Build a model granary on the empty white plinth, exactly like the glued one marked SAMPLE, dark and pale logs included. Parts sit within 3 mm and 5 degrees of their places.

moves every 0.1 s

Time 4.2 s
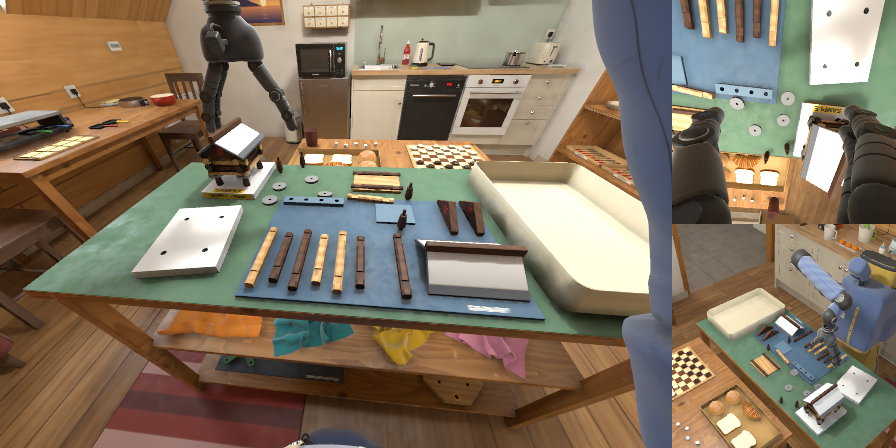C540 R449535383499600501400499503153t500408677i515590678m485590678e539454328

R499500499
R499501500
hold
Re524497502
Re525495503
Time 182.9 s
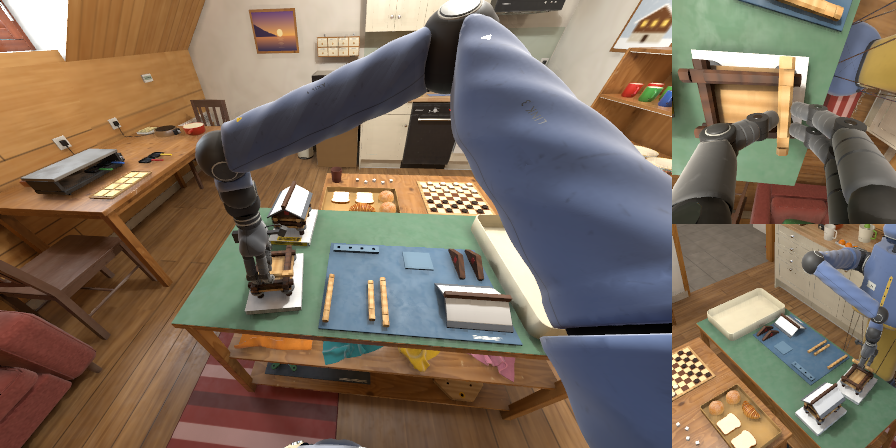C540 R444629351502600494507494400013t500482676i515517678m485518678e537504361

hold
hold
hold
hold
hold
R499502500
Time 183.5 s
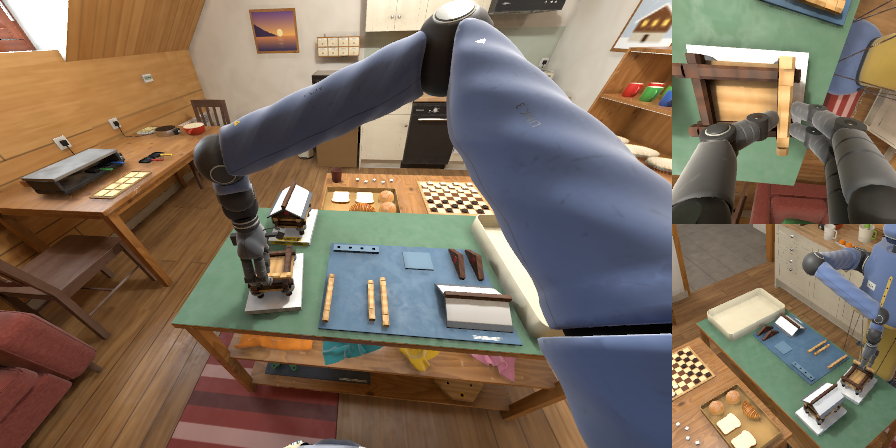C540 R443630350501600494507494400013t500482676i515517678m485518678e536505361

hold
hold
hold
R499502499502500500500
R499504499503500499500
R499506500
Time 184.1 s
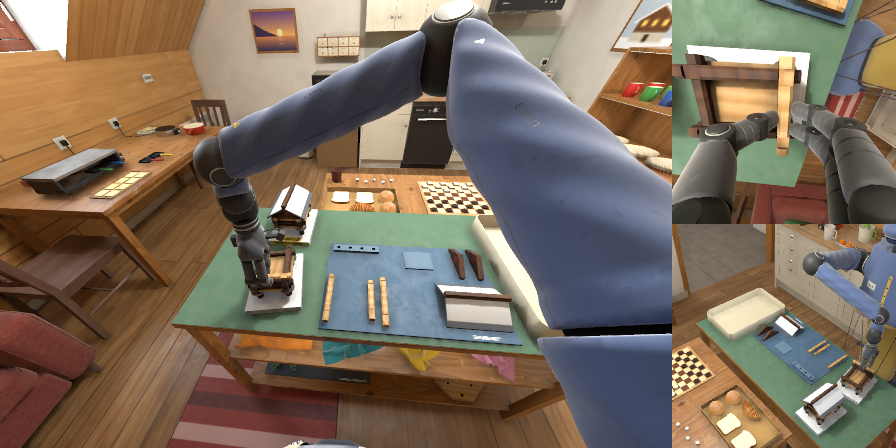C540 R443631350502600496507496400013t500482676i515517678m485518678e535505361

R499508500
R499508500i500490496
R499507500
hold
hold
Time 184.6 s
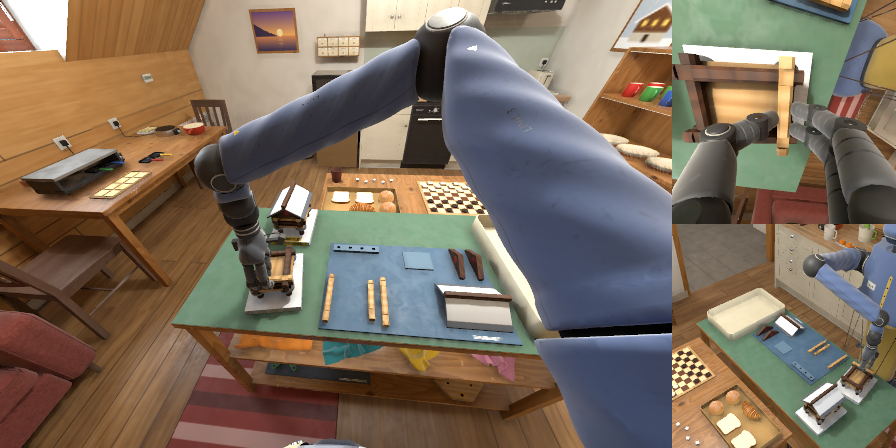C540 R443634350502600496507496400013t500482676i515517678m485518678e534507361

Rt500508498i500493498m500494498
Rt500503499i500498499m500498499
Rt500499500i500501500m500501500
Rt500498500i500502500m500502500
Rt500497500i500503500m500503500
hold
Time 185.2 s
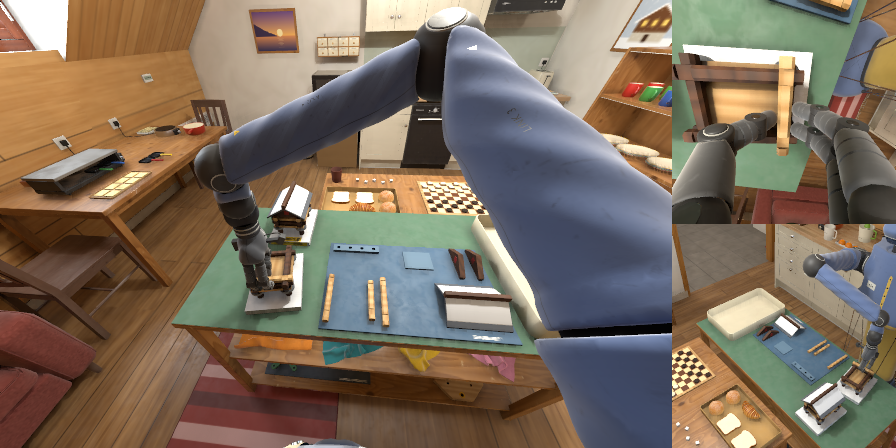C540 R443634350502600496507496400018t500479677i515520678m485520678e534507361

Rm500501500
Rt500499500
Rt500499500i500501500
Rt500499500
Rt500499500m500501500
hold
R499499500
R501490500
R505481499501501500500
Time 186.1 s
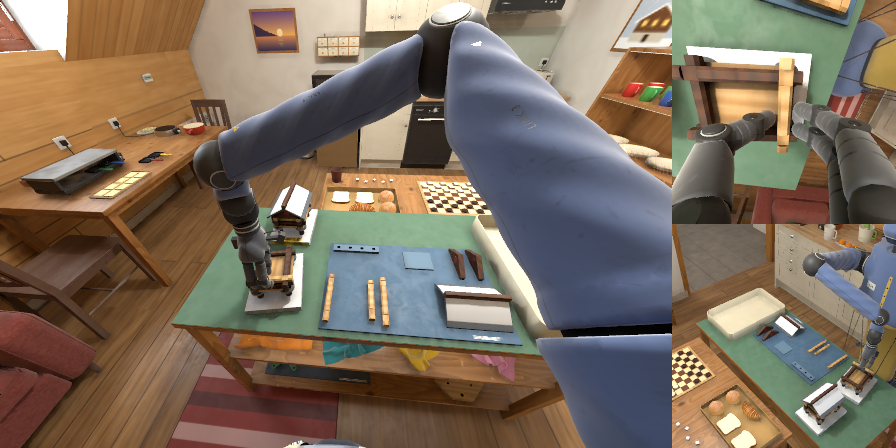C540 R444631350502600497507497400023t500477677i515522678m485522678e535506361

R513482499501507500500
R521489498500514500500
R527495498500518499500e555496500
R530498498501519499500e556497499
R530500498501519499500e558500499
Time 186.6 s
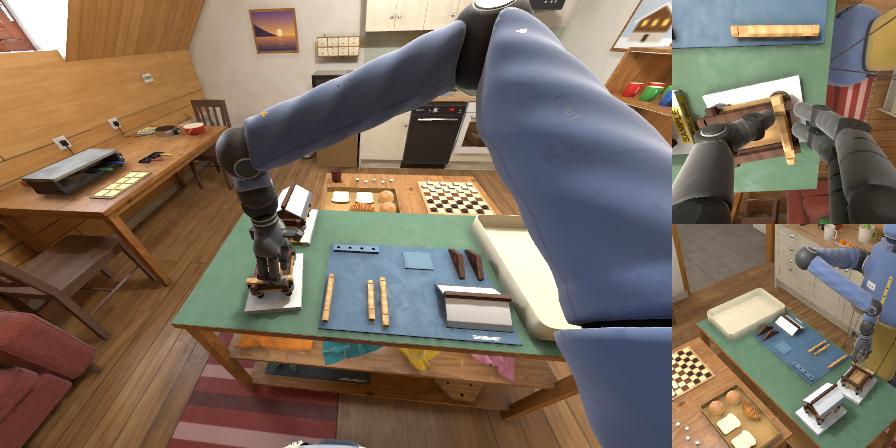C540 R457626349501600498479498402023t500477677i515522678m485522678e548502360

R530501498500519499500e558503498
R530503498500519499500
R530503498500519499500
R530504497501519499500
R531505497501519499500
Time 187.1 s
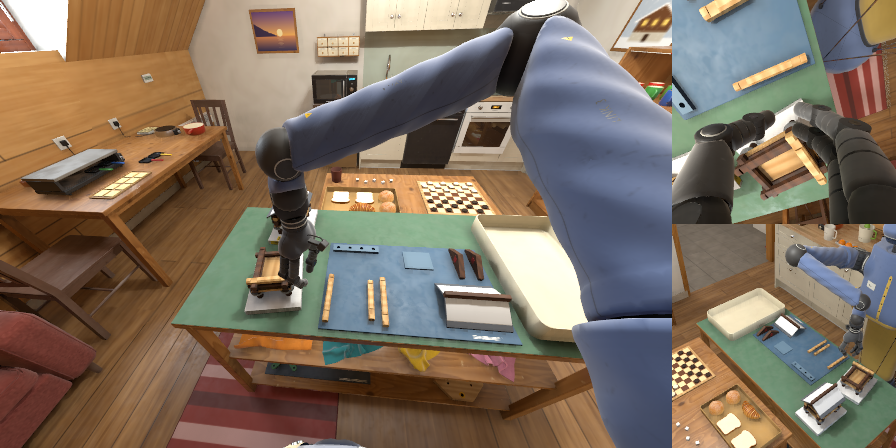C540 R473627349501600498448499414023t500477677i515522678m485522678e566505360

R530505498500519499500e559504491
R530505498500519500500
R530505498501519500500
R530506498501519499500e556497484
R530506498500519499500e552487480
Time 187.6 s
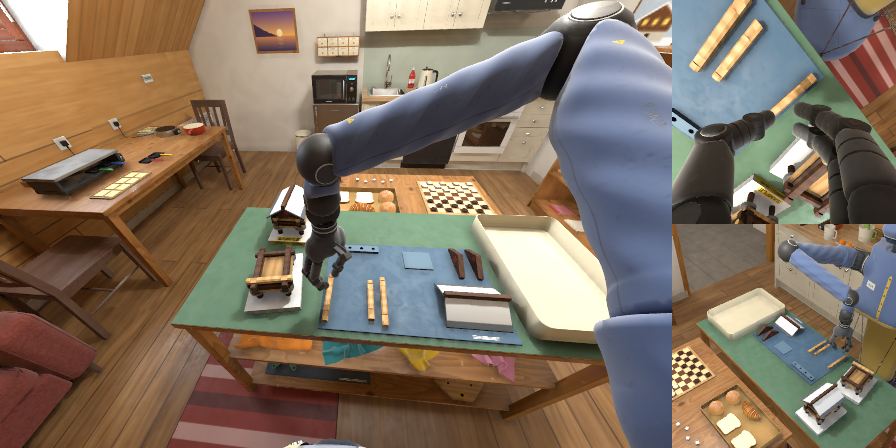C540 R491630348500600499419500441023t500477677i515522678m485522678e582506357

R529506497500519499500e555495481
R530508498500520500500e559506481
R530510498500519500500
R529510498501519500500
R529511498501519499500
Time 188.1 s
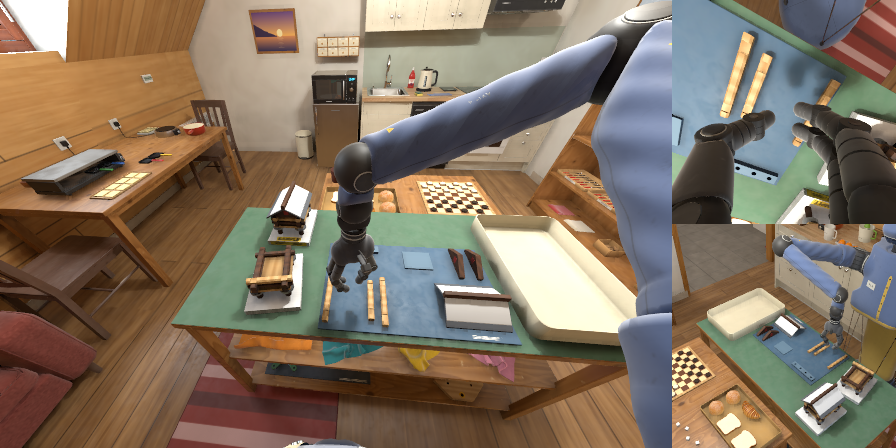C540 R506635347500600500404500471023t500477677i515522678m485522678e598506352

R527514498500519499500
R525516498500519500500
R521518498500517500500e549517480
R516518498501515500500e543517482
R510519499501510499500e536520487
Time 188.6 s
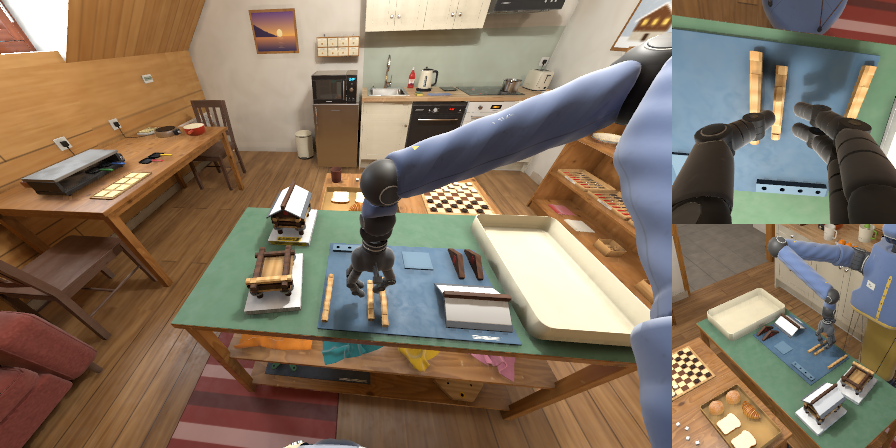C540 R520644346499600500400499506023t500477677i515522678m485522678e611513349

R506519499500505499500e534519488
R502513499
hold
hold
hold
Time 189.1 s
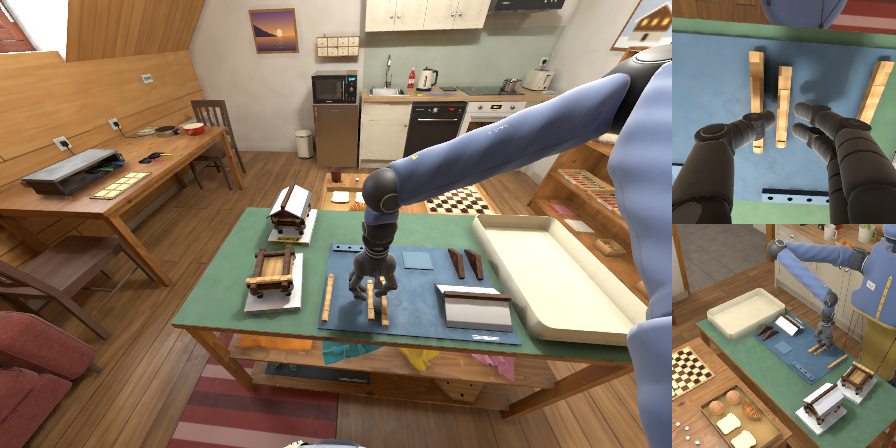C540 R521648346500600500400500508023t500477677i515522678m485522678e612517350

R499501500
R499505500
R498513500
R498518500501500500500
R499517500
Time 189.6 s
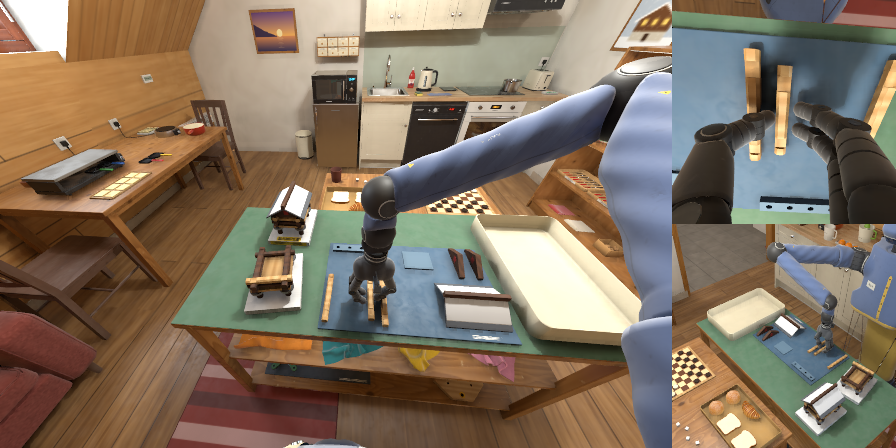C540 R521653346500600500400500508023t500477677i515522678m485522678e611521351

R499511499
R499505499
R499502499
hold
hold
Rt500505500i500495500m500495500
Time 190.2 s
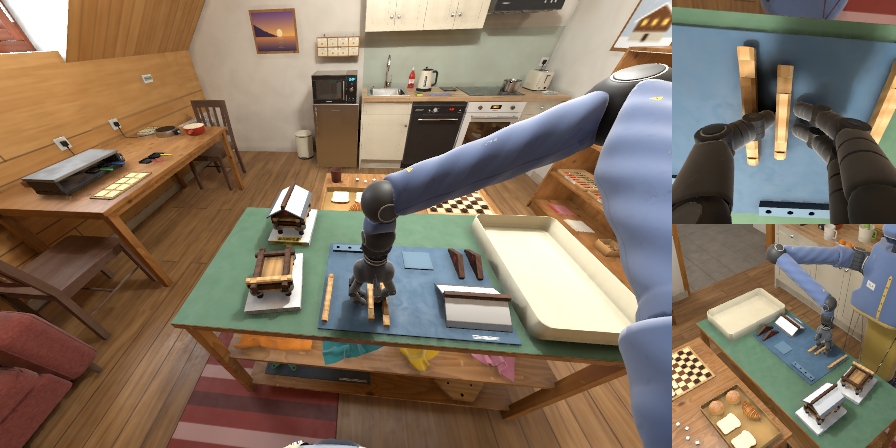C540 R521655346500600501400500508023t500477676i515522678m485522678e611523352

hold
hold
Rt500506500i500495500m500495500
Rt500501500i500499500m500495500
Rt500503498i500498499m500499499
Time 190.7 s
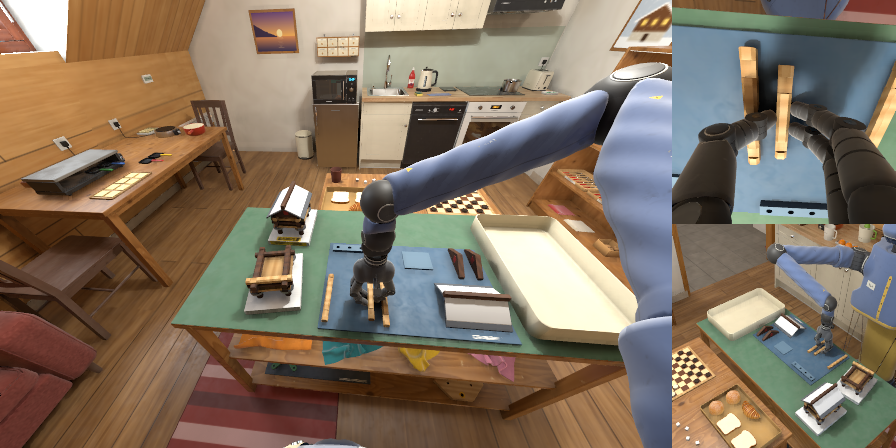C540 R521655346501600501400500508016t500479677i515517678m485517679e611523352

Rt500508497i500495498m500496498
Rt500513495i500492497m500494497
R498498500500500501500t500514495m500493497
R498491500m500492497
R498484499i500492497
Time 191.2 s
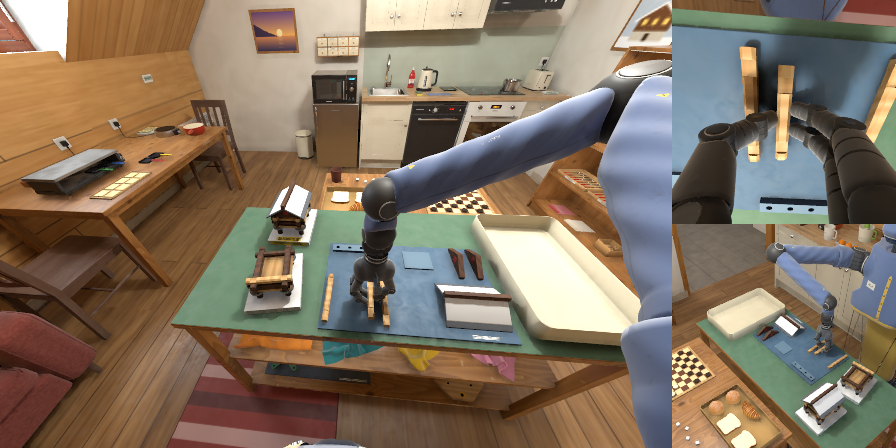C540 R521653346500600501400500508013t500481676i515516678m485517678e611522351

R498481499t500511496e531489480
R499485500e529492481
Re529499483
hold
hold
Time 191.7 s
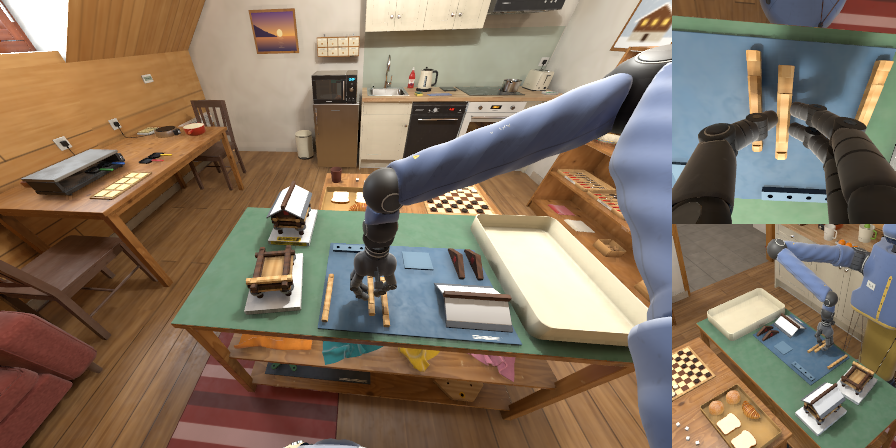C540 R521648346500600501400499508013t500481676i515516678m485517678e612517349

hold
R495491500500497500500
R491482502500494500500
R485480506499489500500
R478482509499484500500
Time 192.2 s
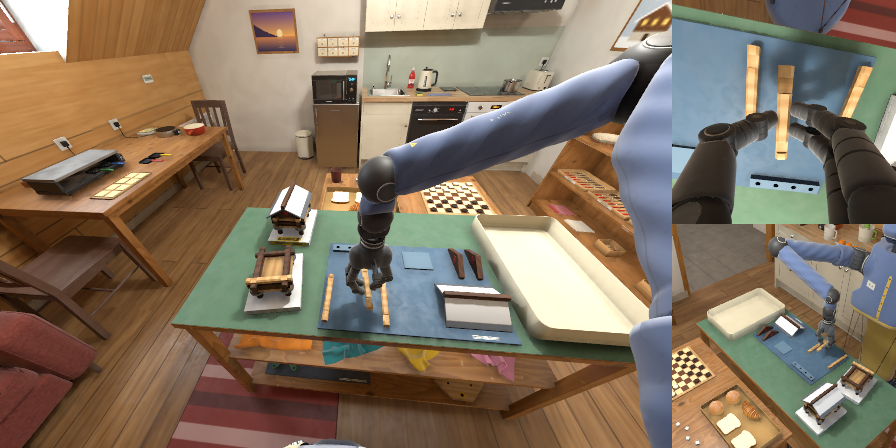C540 R517641348499600500400499495013t500481676i515516678m485517678e610513349

R474485511499482500500e504490494
R472486512500482500500
R471488512500482500500
R471491512500481500500
R470492513500481500500
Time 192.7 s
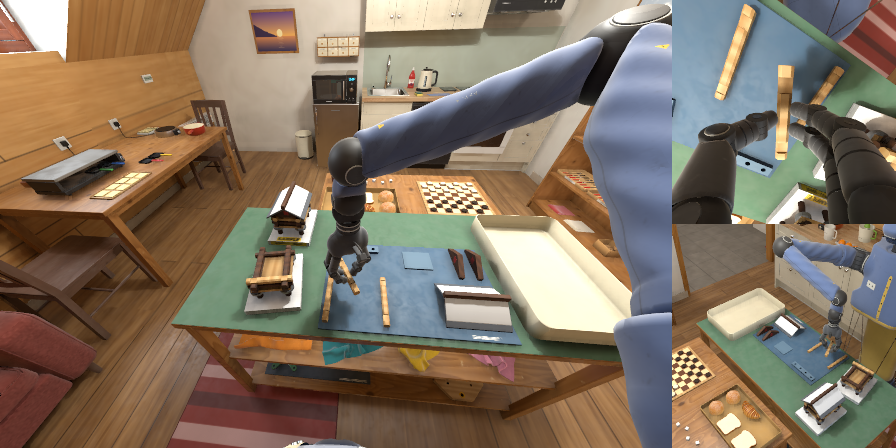C540 R502634354500600499408499461013t500481676i515516678m485517678e596507353

R470493512500482501500e500495497
R469494512500482501500e500495498
R470494512500481501500
R469494513500481501500
R469495513500481500500
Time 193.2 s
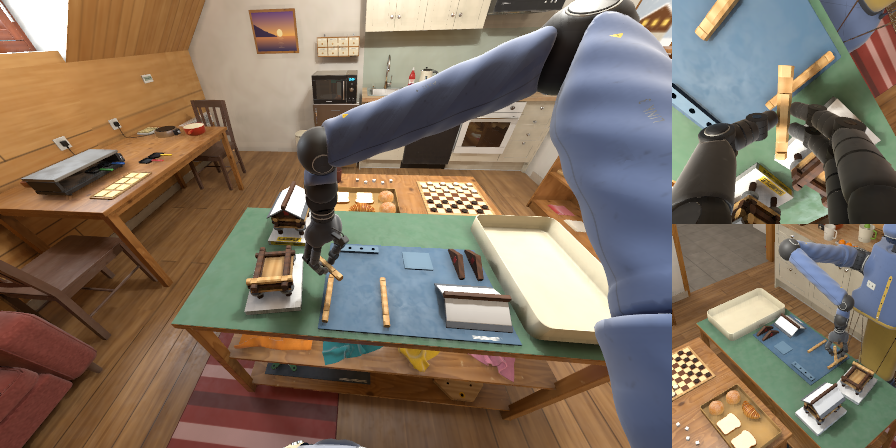C540 R486631361499600498427498432013t500481676i515516678m485517678e581504357

R469495513500482500500
R470496513500482501500e498496498
R470496513500481501500
R469496513500481501500
R468496513500481501500
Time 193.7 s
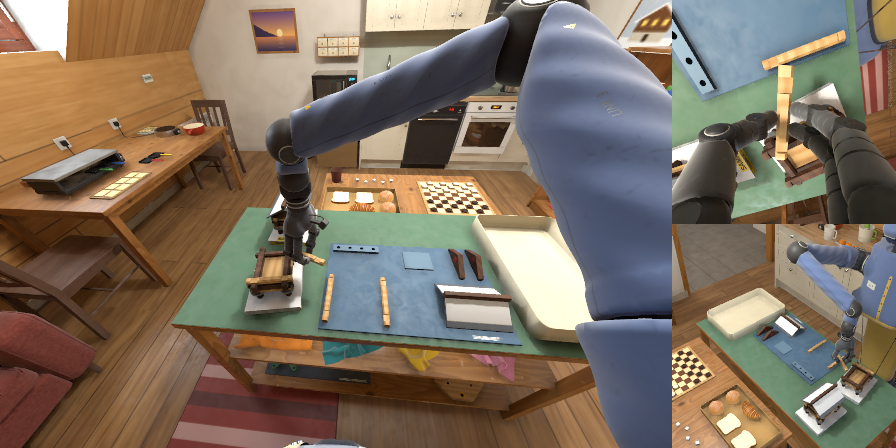C540 R471628368499600497452497412013t500481676i515516678m485517678e565501359

R469497512500482501500
R469498512501482501500e496494498
R469499513501481501500e495493497
R469499513500481501500
R470500513500482501500
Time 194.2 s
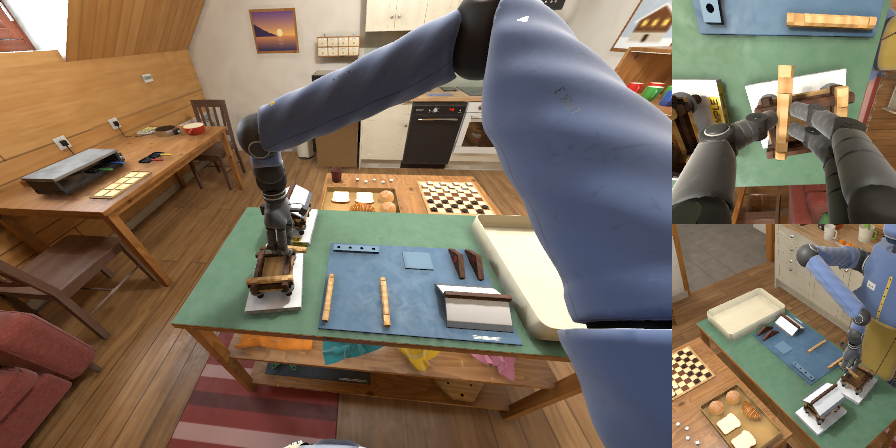C540 R453626375499600496489496401013t500481676i515516678m485517678e548499359

R473502512500484501500
R476505510501486501500
R481509508501490501500
R485512505
R491509503500499500500
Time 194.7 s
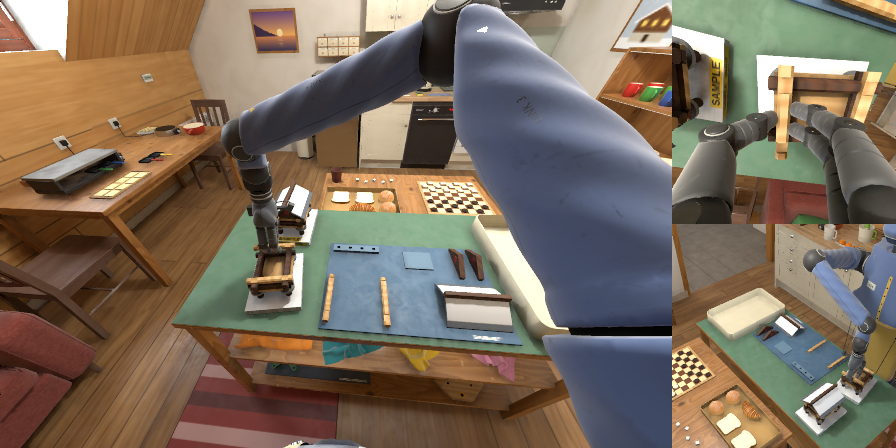C540 R443630380499600496508496400013t500481676i515516678m485517678e536501359

hold
hold
hold
R499502499499500500500
R499504498498500500500
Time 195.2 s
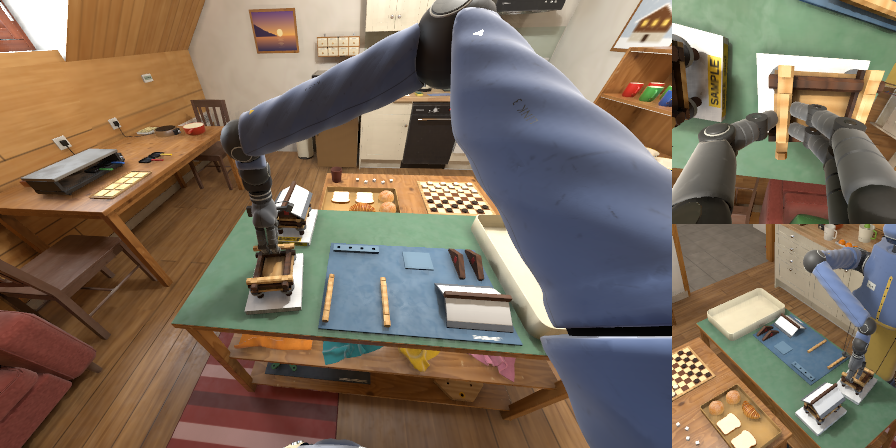C540 R443631380499600495508495400013t500481676i515516678m485517678e535502359

R499507499
R499508500
R499507500
R499506500
hold
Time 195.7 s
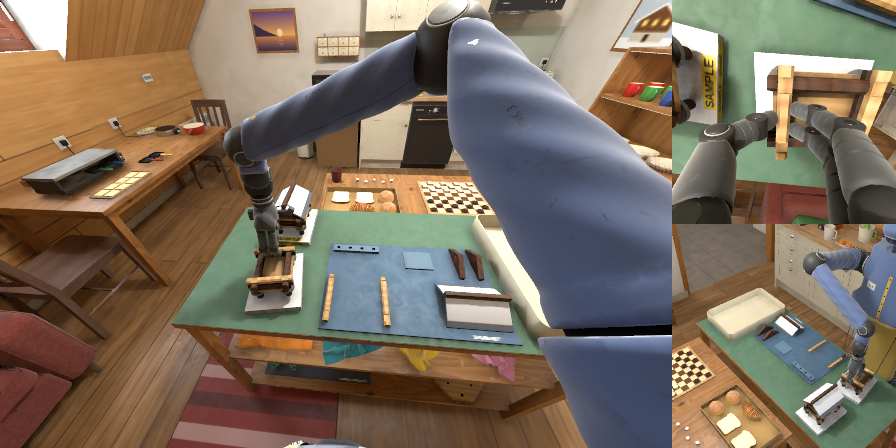C540 R443634380499600494508494400013t500481676i515516678m485517678e535505360

hold
hold
Rt500508497i500494498m500494498
Rt500503499i500498499m500498499
Rt500499500i500501500m500501500
Rt500498500i500502500m500502500
Rt500497500i500503500m500503500
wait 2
Ri500502500m500501500
Rm500501500
Rm500501500
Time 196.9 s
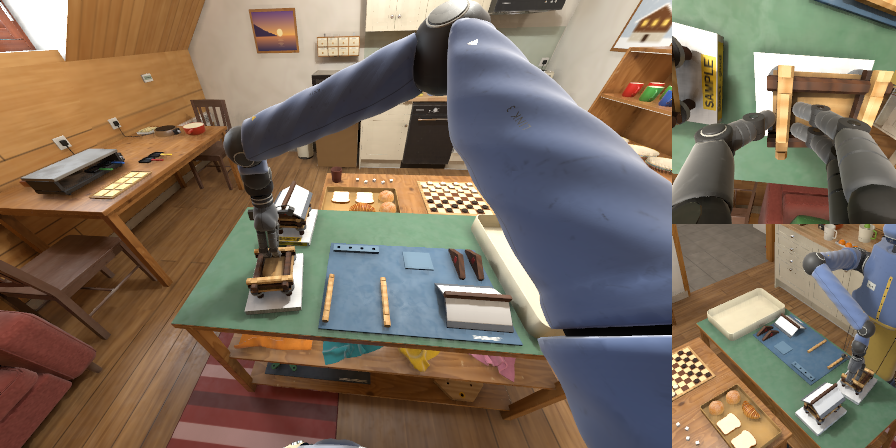C540 R443634380499600494508495400022t500477677i515521678m485521678e535505360

Rm500501500
hold
R499499500
R500490499e525487497
R502481498500501499500
R506480495500507499500
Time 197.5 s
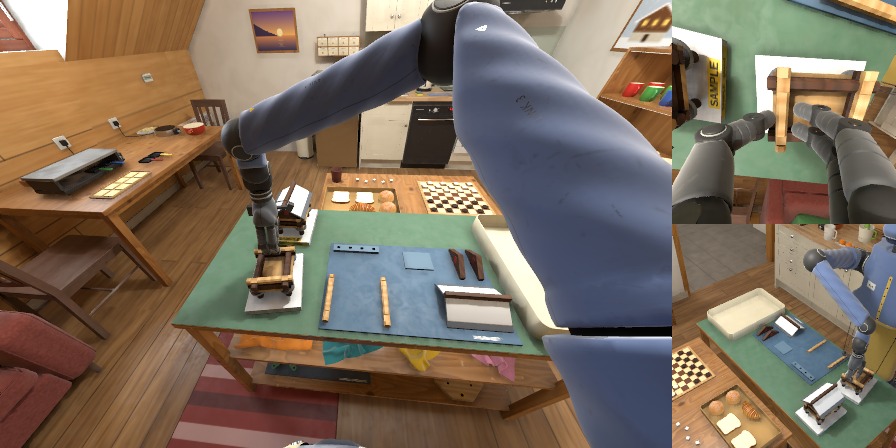C540 R444629379499600495506495400022t500477677i515521678m485522678e536501359

R511487491500513499500
R515492489500516499500
R517494488500517499500
R517496487501518499500
R517497486501518498500
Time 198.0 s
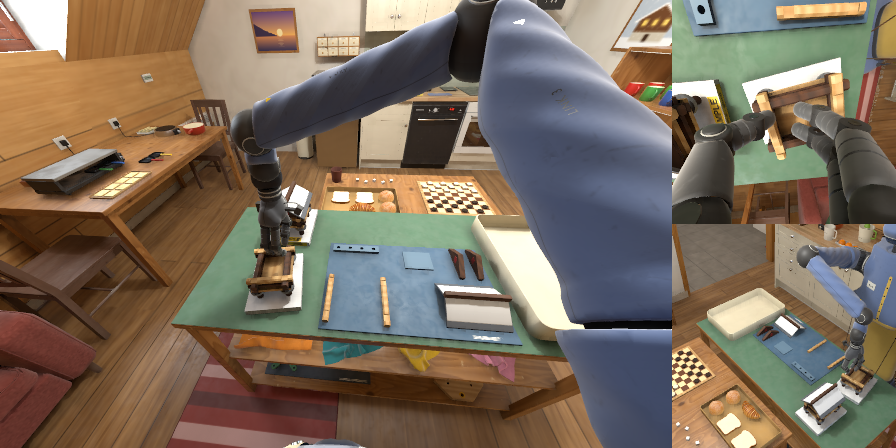C540 R453624373498600496474496403022t500477677i515521678m485522678e547500359

R518499486500518498500
R518500487500518499500e547502499
R518500486500518499500e546499497
R518500486500518499500
R518501486500518499500
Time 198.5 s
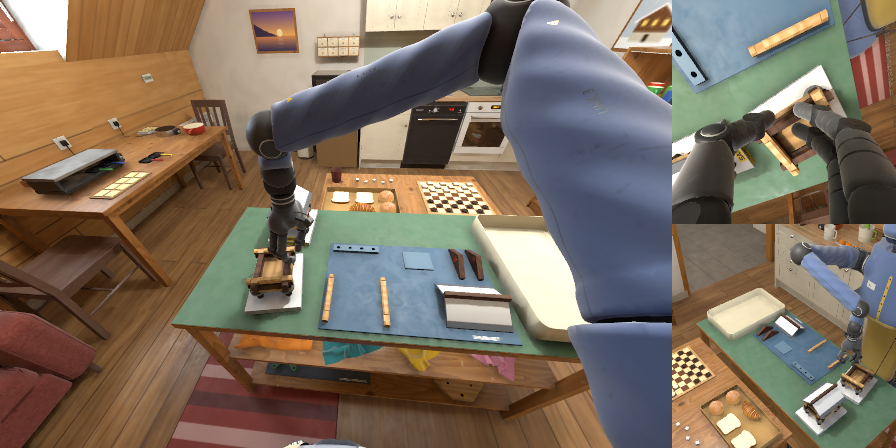C540 R462624366499600497446497416022t500477677i515521678m485522678e558500359

R519502487500518499500
R519503487500518499500
R518504486500518499500
R517505486500518499500
R517506487500518499500
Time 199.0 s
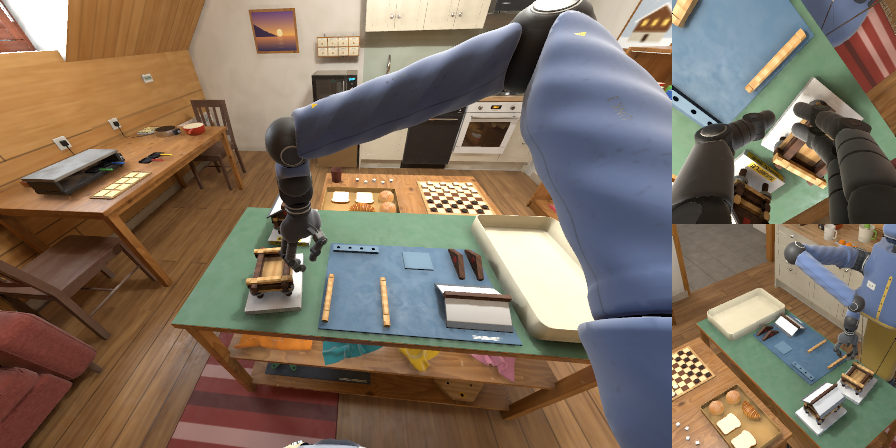C540 R474626359499600498419498442022t500477677i515521678m485522678e569503359

R517508487500518499500e543506494
R517510487500518499500
R516511488500518499500
R515514489500518499500
R513516490500518499500
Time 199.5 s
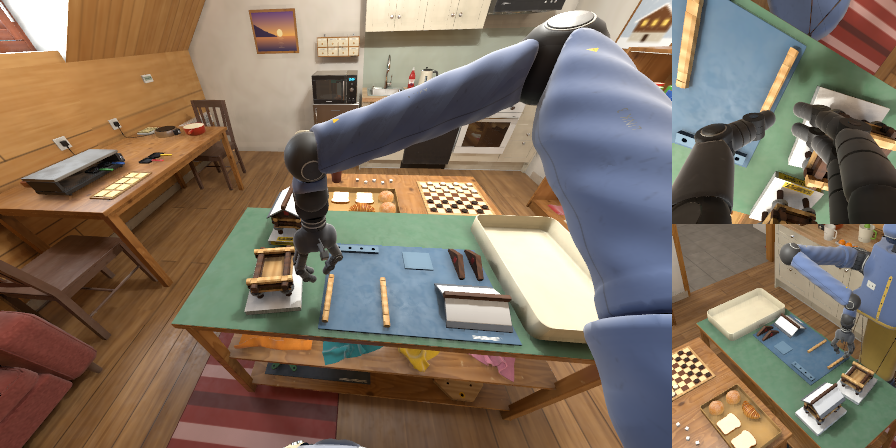C540 R483632352499600499404499472022t500477677i515521678m485522678e577508359

R511518491501518499500
R509520492501518499500e535517497
R507521494501518500500e534516496
R505520495500516500500
R503519496500513500500
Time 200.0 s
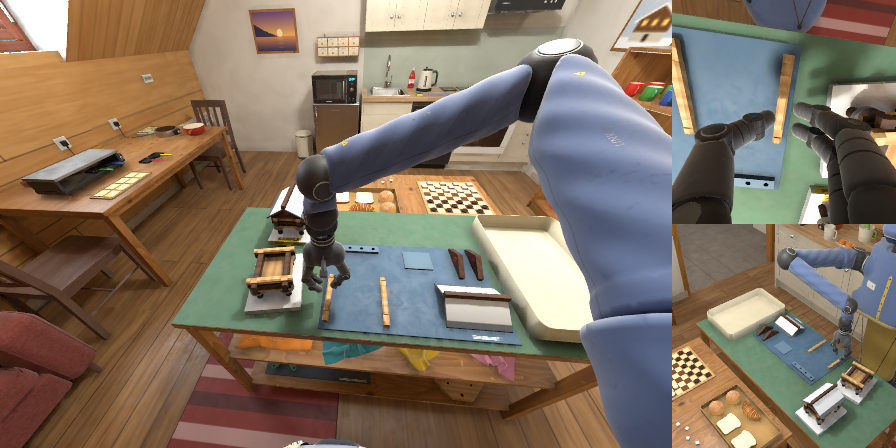C540 R488642349499600500400499504022t500477677i515521678m485522678e580516361

R501519498500509500500
R500518499
R499512499500501500500
hold
hold
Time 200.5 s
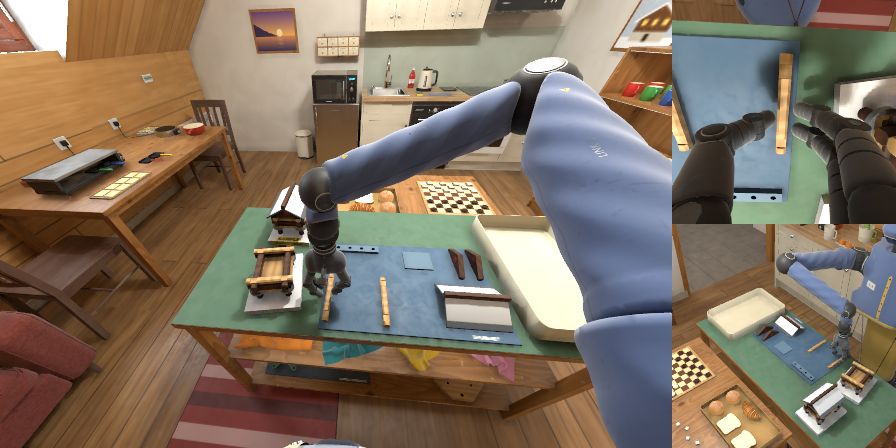C540 R488648349499600500401499511022t500477677i515521678m485522678e580522363

hold
R500509500501500499500
R500518500
R499520500
R499515500e525510496
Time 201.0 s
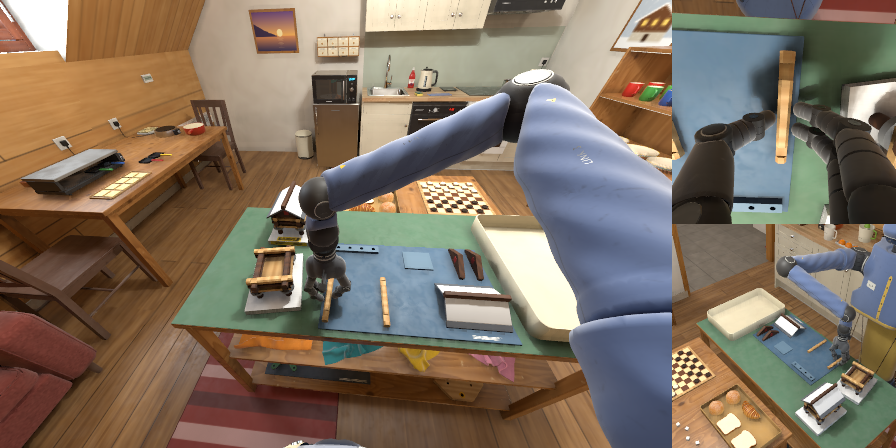C540 R488654349500600500401500511022t500477677i515521678m485522678e579526364

R499508499e525503494
R499503499e528503494
Re529504494
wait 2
Rt500499500i500501500
Rt500504500i500496500m500495500
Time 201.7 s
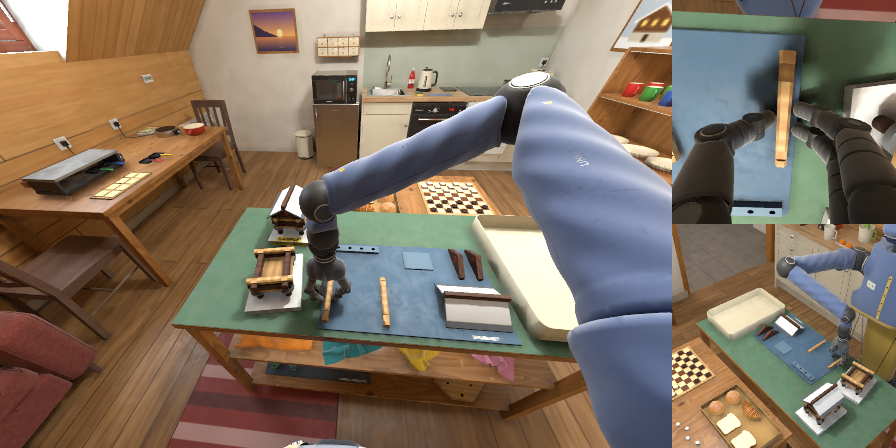C540 R488656349500600501401500511022t500477676i515521678m485521678e579527364

hold
Ri500496500
Rt500505500i500495500m500495500
Rt500501500m500499500
Rt500502499i500499500
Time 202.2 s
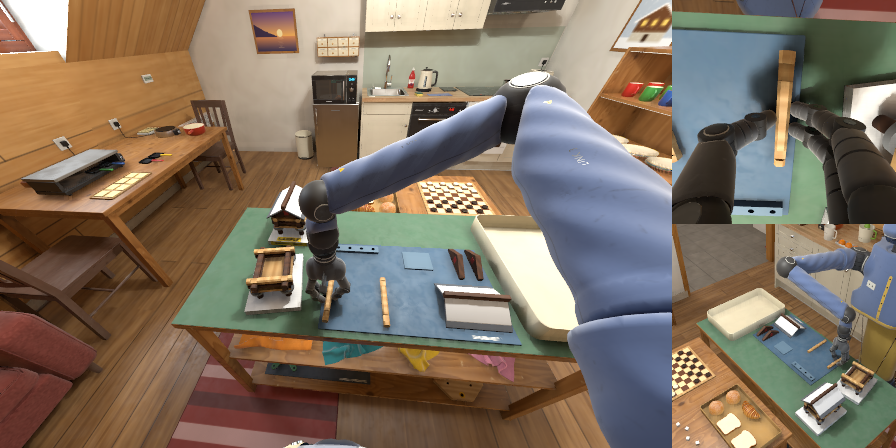C540 R488655349500600501401500511016t500478677i515517678m485517678e578527364

Rt500506497i500498498m500497498
Rt500511496i500495497m500493497
R499498500t500513495i500492497m500491497
R499490500t500512496
R499484500
